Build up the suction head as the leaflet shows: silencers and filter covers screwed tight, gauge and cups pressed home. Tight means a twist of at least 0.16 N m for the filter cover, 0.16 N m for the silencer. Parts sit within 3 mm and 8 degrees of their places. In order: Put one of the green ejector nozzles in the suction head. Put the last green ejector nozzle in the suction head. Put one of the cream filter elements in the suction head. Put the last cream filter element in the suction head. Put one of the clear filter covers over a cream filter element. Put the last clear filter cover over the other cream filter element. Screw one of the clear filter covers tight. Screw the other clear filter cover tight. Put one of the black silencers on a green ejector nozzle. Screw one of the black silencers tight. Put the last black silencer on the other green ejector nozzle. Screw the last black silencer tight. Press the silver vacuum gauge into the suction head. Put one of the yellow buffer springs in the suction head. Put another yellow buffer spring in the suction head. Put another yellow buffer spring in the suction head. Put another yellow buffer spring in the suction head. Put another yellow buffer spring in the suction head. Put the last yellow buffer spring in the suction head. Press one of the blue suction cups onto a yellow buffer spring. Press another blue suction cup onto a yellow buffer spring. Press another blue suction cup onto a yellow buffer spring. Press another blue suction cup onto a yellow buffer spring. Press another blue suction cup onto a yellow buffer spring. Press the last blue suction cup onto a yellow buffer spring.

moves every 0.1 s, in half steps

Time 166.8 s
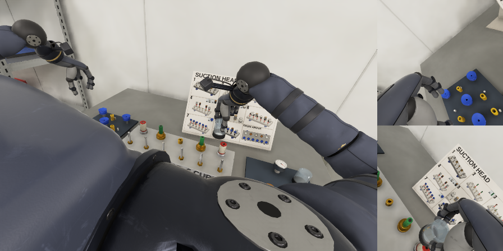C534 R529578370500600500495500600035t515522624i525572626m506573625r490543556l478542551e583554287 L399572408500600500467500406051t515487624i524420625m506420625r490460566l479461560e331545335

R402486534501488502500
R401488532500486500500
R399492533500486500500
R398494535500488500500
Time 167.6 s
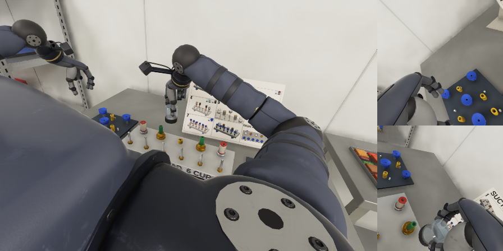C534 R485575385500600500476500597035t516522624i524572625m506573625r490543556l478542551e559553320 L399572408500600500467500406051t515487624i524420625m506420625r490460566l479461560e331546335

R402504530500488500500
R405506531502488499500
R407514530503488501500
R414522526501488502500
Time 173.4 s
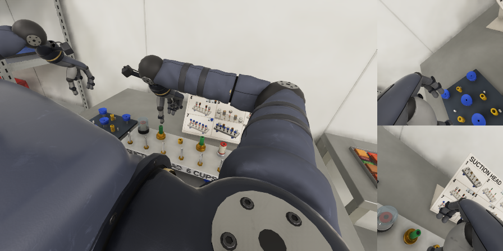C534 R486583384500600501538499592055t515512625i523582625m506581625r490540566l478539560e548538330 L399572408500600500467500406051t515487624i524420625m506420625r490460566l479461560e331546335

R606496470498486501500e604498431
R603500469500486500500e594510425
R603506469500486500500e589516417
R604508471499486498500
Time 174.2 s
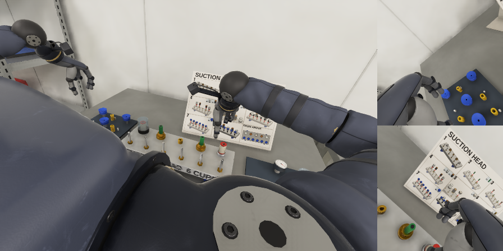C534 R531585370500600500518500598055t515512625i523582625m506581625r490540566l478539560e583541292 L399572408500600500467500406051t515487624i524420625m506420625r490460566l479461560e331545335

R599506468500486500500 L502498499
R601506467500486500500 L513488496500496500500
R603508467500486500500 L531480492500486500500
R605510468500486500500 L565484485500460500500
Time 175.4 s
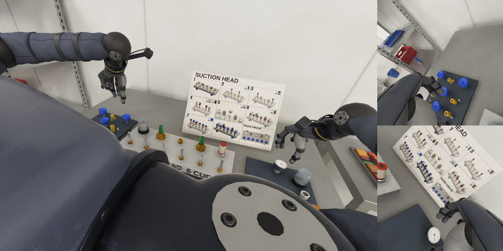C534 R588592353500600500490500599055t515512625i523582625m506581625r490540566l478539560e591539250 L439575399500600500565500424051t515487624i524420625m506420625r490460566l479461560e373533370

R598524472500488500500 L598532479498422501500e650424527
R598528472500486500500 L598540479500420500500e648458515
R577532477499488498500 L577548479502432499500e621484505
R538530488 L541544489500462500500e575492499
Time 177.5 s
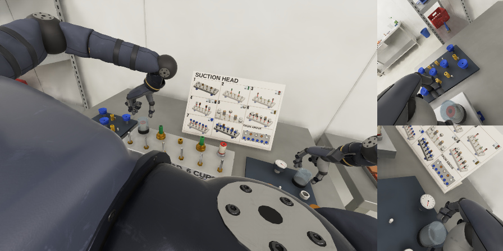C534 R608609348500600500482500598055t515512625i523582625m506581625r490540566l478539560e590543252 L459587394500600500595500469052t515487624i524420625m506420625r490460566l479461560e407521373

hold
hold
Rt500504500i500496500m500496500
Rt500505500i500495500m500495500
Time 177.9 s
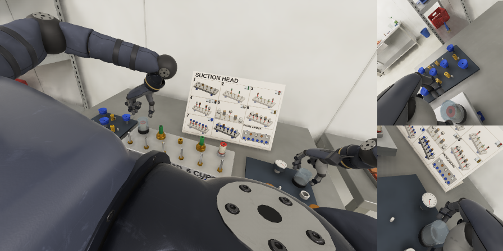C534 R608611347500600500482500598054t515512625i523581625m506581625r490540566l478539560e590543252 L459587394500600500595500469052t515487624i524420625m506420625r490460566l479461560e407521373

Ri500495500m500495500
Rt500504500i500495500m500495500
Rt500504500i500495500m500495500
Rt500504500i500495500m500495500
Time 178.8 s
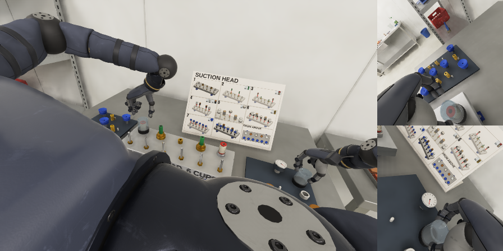C534 R608611347500600500482500598036t515520624i524572625m506572625r490540565l479539558e590543252 L459587394500600500595500469052t515487624i524420625m506420625r490460566l479461560e407521373

R498488501i499491498r500500497l501500497
R498474501i499490498m499489497r500500497l501501497
R500460500r500500497
R500452500r500500497l500500498
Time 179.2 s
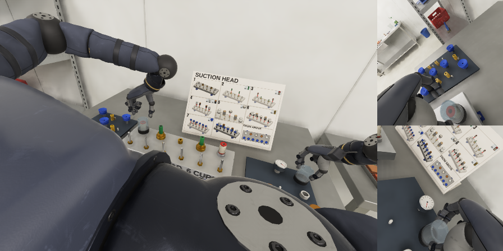C534 R608606347500600500482500598035t515521624i524571625m506571625r490540561l479540555e590542251 L459587394500600500595500469052t515487624i524420625m506420625r490460566l479461560e407521373

R501456502m500490497r500501497l500500498
R500468500
R500484500
Rt501520495r500501498l500501499
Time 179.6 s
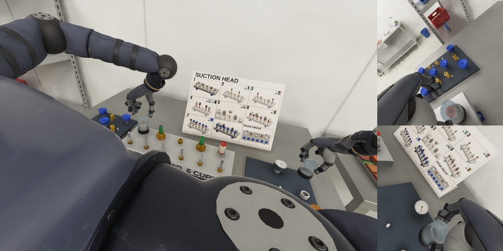C534 R608599348500600500482500598035t515521624i524571625m506571625r490540558l479540553e591541250 L459587394500600500595500469052t515487624i524420625m506420625r490460566l479461560e407521373

hold
hold
Rr500501499l500501499
R498496501
R490486503500494500500
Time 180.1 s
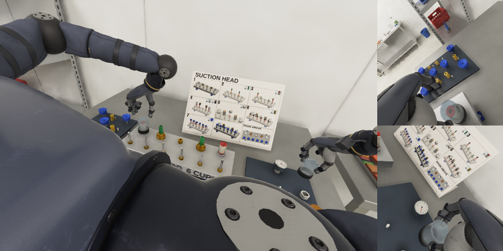C534 R608599348500600500482500598035t515521624i524571625m506571625r490542557l478541551e591541250 L459587394500600500595500469052t515487624i524420625m506420625r490460566l479461560e407521373

R481472506500484500500r499501499
R461464510500454500500
R442460517500424500500
R429462521500408500500e500500571
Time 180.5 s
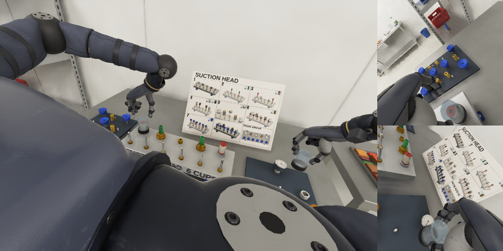C534 R599591350500600500444500583035t515521624i524571625m506571625r490543556l478542551e591541256 L459587394500600500595500469052t515487624i524420625m506420625r490460566l479461560e407521373

R421466523500404500500e496498585
R419468524500402500500e490496592
R419472522500402500500
R418474520498404501500
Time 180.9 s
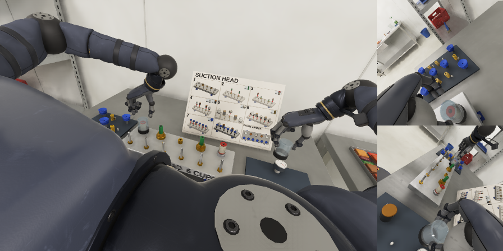C534 R584585355500600501405500533035t515521624i524571625m506571625r490543556l478542551e589541275 L459587394500600500595500469052t515487624i524420625m506420625r490460566l479461560e407521373

R415476517498404501500
R416478519499402498500
R416482521499402498500e457488594
R414486521498404501500e452468593
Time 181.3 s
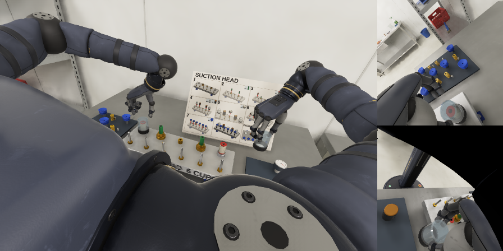C534 R563580360500600501412500453035t515521624i524571625m506571625r490543556l478542551e582540295 L459587394500600500595500469052t515487624i524420625m506420625r490460566l479461560e407521373

R414486521498404501500e446444585 Le500500500
R414488521499404498500e440436580
R416492521499406498500e433434572
R421498517500410500500e432438564
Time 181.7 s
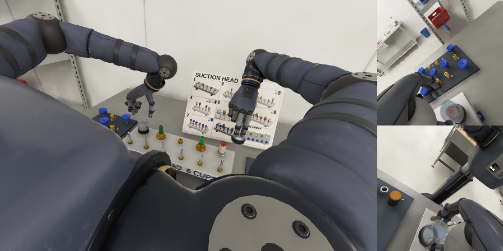C534 R545578364500600500464500407035t515521624i524571625m506571625r490543556l478542551e569527312 L459587394500600500595500469052t515487624i524420625m506420625r490460566l479461560e407521373

R431506514500418500500e440458549
R455516510500448500500e458478533
R479522507e478494518
R494520502501496502500e494502506
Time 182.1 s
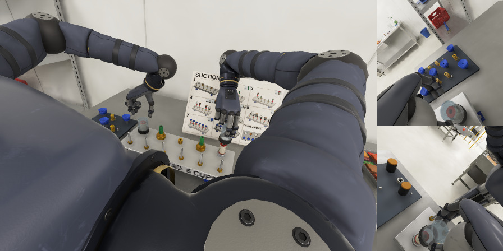C534 R537582366500600500495500400035t515521624i524571625m506571625r490543556l478542551e560521320 L459587394500600500595500469052t515487624i524420625m506420625r490460566l479461560e407521373

R500514500
R500506500500500500500
R498502501 L497498499
Rt500519495
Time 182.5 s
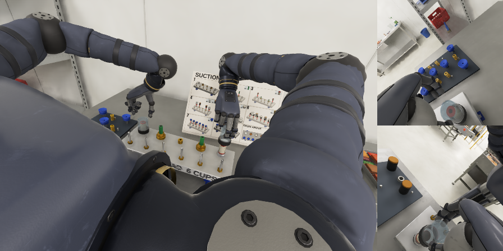C534 R537583367500600500495500400035t515521624i524571625m506571625r490543556l478542551e559522320 L459587394500600500595500469052t515487624i524420625m506420625r490460566l479461560e407521373

hold
hold
hold
hold
R499502496
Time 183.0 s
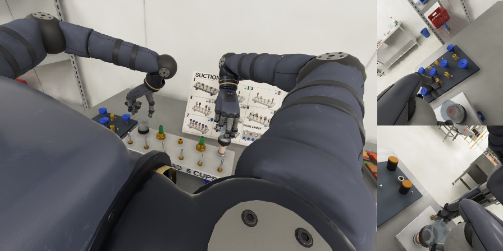C534 R537583367500600500495500400035t514521624i524571625m506571625r490543556l478542551e559522320 L459587394500600500595500469052t515487624i524420625m506420625r490460566l479461560e407521373

R500506494 L500500500
R501522496
R500538500
R499544503
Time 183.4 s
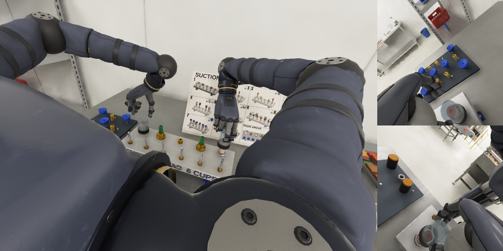C534 R537588366500600500495500400035t514521624i524571625m506571625r490543556l478542551e560524320 L459587394500600500595500469052t515487624i524420625m506420625r490460566l479461560e407521373

R499538503
R498524501
R499512498
R499506498t502520496i498490498
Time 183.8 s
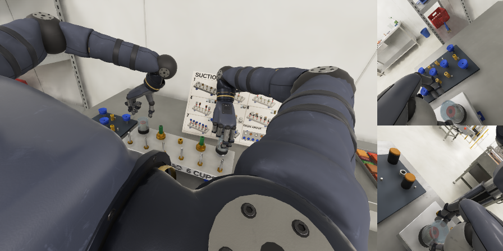C534 R537594366500600500495500400035t514521624i524571625m506571625r490543556l478542551e560528321 L459587394500600500595500469052t515487624i524420625m506420625r490460566l479461560e407521373

R501506497e500498500
R502508499e497496503
R500506500
R498506501
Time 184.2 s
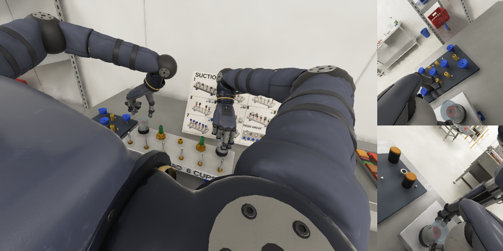C534 R537595366500600500495500400035t514521624i523571625m506571625r490543556l478542551e560527321 L459587394500600500595500469052t515487624i524420625m506420625r490460566l479461560e407521373

R500508500
hold
hold
L501518497e508498499
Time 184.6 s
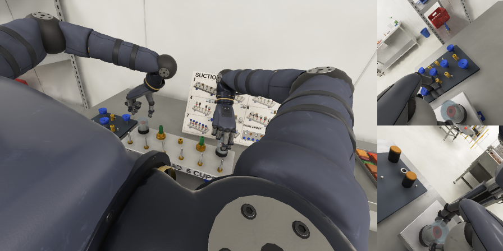C534 R537596366500600500495500400035t514521624i523571625m506571625r490543556l478542551e559528321 L459587394500600500595500469052t515487624i524420625m506420625r490460566l479461560e407521373

L501538496e514494498
L501544496e514494498
L499540498e514494498
L498526501e510498499
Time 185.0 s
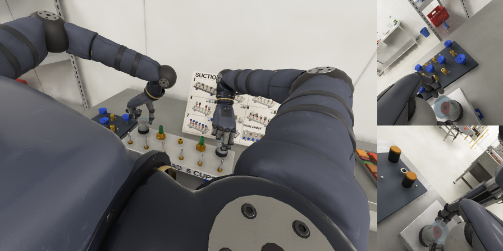C534 R537596366500600500495500400035t514521624i523571625m506571625r490543556l478542551e559528321 L459595393500600500595500469052t515487624i524420625m506420625r490460566l479461560e410520373

hold
hold
Lt500496500i500504500m500504500
Lt500495500i500505500m500505500
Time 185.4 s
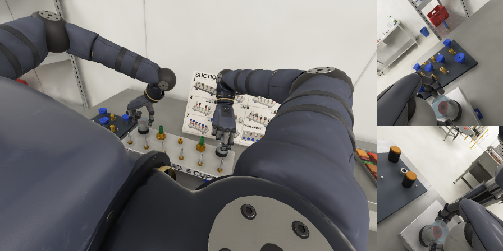C534 R537596366500600500495500400035t514521624i523571625m506571625r490543556l478542551e559528321 L458597393500600500595500469050t515486624i524421625m506421625r490460566l479461560e410520373

Lt500495500i500505500m500505500
Lt500496500i500505500m500505500
Lt500501500i500505500m500505500
Li500505500m500505500
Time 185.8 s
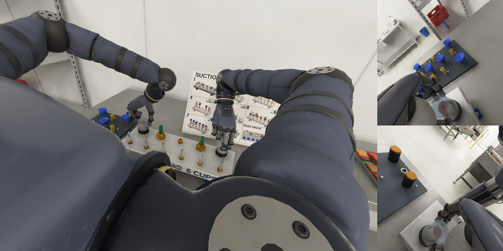C534 R537596366500600500495500400035t514521624i523571625m506571625r490543556l478542551e559528321 L458597393500600500595500469040t515483625i524428626m506428625r490460566l479461560e410520373

Li500505500m500505500
Lt500499500i500501500m500501500
Lt500491499i500503499m500503499r500500499l500500499
Lt501483497i499507498m500506497r500500497l500500497
Lt501479495i499510497m500509496
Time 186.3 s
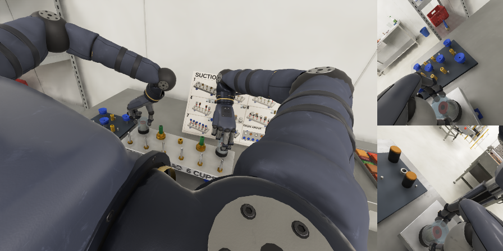C534 R537596366500600500495500400035t514521624i523571625m506571625r490543556l478542551e559528321 L458597393500600500595500469037t515482624i524430625m506430625r490460565l479461558e410520373

Lt501480496m500509497r500500497l501500497
Lt501480496i499512498m500511497r500500497
Lr500500497l501499498
Lr500500497l500500498
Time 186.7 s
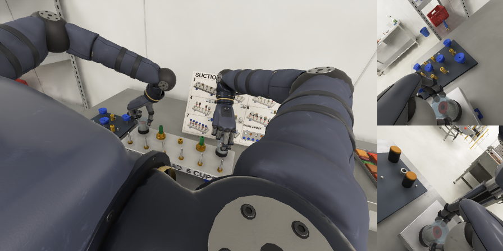C534 R537596366500600500495500400035t514521624i523571625m506571625r490543556l478542551e559528321 L458597393500600500595500469035t515481624i524431626m506431625r490460561l479461555e410520373

hold
Lt502479496i498511497r500499497l500500498
L503500501
L504500501
Lr500499498l500499499
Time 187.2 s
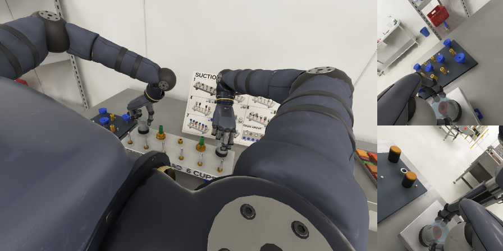C534 R537596366500600500495500400035t515521624i523571625m506571625r490543556l478542551e559528321 L458597394500600500595500469035t515481624i524431626m506431625r490459558l479460552e410520373

L504500501500500500500
R500502500
L502500499r499498499l500499499
R500502500500524500500 L502500499500522500500
R500502500500566500500 L503500501500564500500
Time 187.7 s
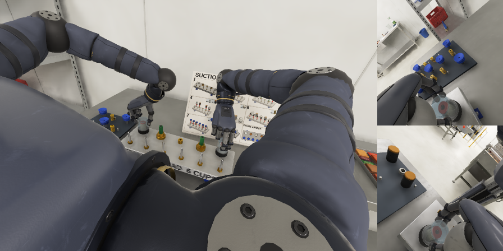C534 R537596366500600500489500401035t515521624i523571625m506571625r490543556l478542551e560528321 L458597393500600500593500464035t515481624i524431626m506431625r490457556l478459551e410519373

R499502498500594500500e538510469 L502500499500594500500e454472496
R499502498501604502500 L504500499500602500500
R499502498501606502500e557500442 L504500499500604500500e430476493
R500502500501608502500 L503500497499604498500
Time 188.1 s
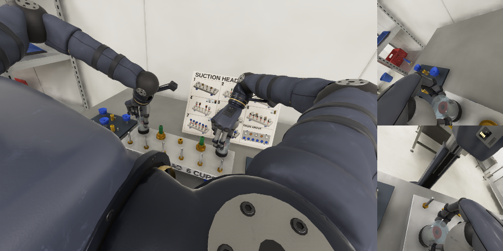C534 R537596366500600500432500427035t514520624i523570625m506571625r490543556l478542551e570530312 L459597394499600500554500416035t515481624i524430626m506431625r490457556l478458551e398514372

R500502500500606500500e559494424 L501500497499604498500e411488485
R500502500500606500500 L501500497500604500500
R500502500501606502500e549484412 L503500495500604500500
R502502499503606501500 L501500496498604501500e407524478
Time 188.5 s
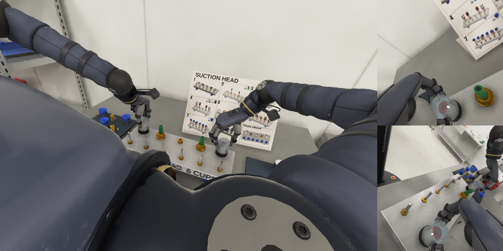C534 R536596366501600499400501507035t514520624i523570625m506571625r490543556l478542551e581528296 L459597394499600500470500405035t515481624i524430626m506430625r490457556l478458551e379513368

R500502500503596501500 L499500496499594498500
R499502498503580501500 L499500496499578498500t502481496
R499502498501568502500e505464469 L499500496497566499500
R500502500500560500500 L499500496497558499500
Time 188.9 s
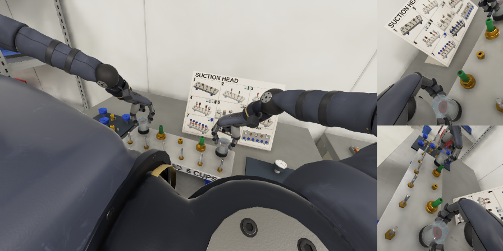C534 R536596366500600500423500564035t514520624i523570625m506571625r490543556l478542551e585521284 L459597394499600500421499439035t515480624i524430626m506430626r490457556l478458551e368514365

R500502500499550498500 L499500498499550498500
R500502500500544500500 L497500499500542500500
R500502500500542500500 L497500499498540501500
R499502498499540498500e473444515 L499500498498540501500
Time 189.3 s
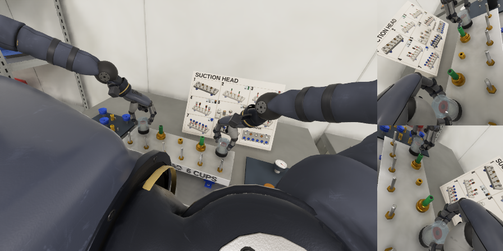C534 R536596366499600500450500587035t514520624i523570625m506571625r490543556l478542551e582510284 L459597394499600501405500469035t515480625i524430626m506430626r490457556l478458551e367516364

R499502498499540498500e484470509 L497500497498540501500
R499502498499544498500t504521495i499492498e504508499 L497500497498544501500
R499502498500550500500e517540494 L499500496500550500500
R499502498500554500500e522554495 L497500497499552498500
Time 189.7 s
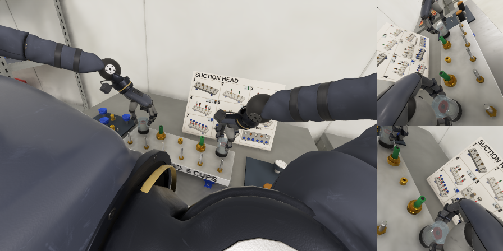C534 R536596366500600500476500597035t513520624i523570625m506571625r490543556l478542551e582510284 L459597394500600500400500497035t516480625i524430626m506430626r490457556l478458551e366525366

R499502498500558500500e516558505 L497500499498556501500
R499502498499576498500e503552528 L497500499499574503500
R499502498499596498500 L496500499500592500500
R500502500499604498500 L496500499500602500500
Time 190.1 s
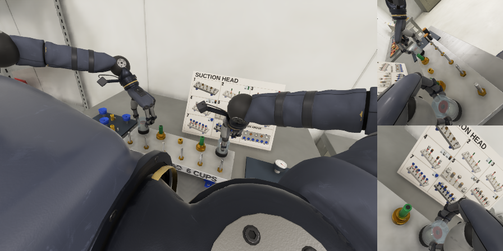C534 R537596366499600500526500596035t514521624i523571625m506571625r490543556l478542551e582519290 L459597393500600500411499546035t516480625i524430626m506430626r490457556l478458551e374533370

R500502500499606498500e451498589 L497500499500604500500e593514527
R499502498499606498500 L498500501499604503500
R499502498497606499500e439506585 L496500501501604502500
R499502498497606499500e440500574 L498500501501602502500
